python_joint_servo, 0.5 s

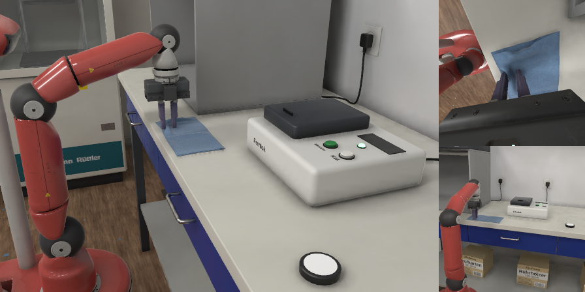R joints 4 -7 6 82 1 106 -86, 371 18 914, -1 0 -100, 100 -2 -1, 18. Torso joints 192. Camera 134 -1031 1315, 31 86 -40, 94 -34 0
arm.servo_j([0.063, -0.129, 0.099, 1.427, 0.013, 1.849, -1.508])
arm.gripper.move(0.018)
torso.move(0.192)

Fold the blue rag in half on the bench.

arm.servo_j([0.061, -0.112, 0.101, 1.411, 0.010, 1.848, -1.512])
arm.gripper.move(0.006)
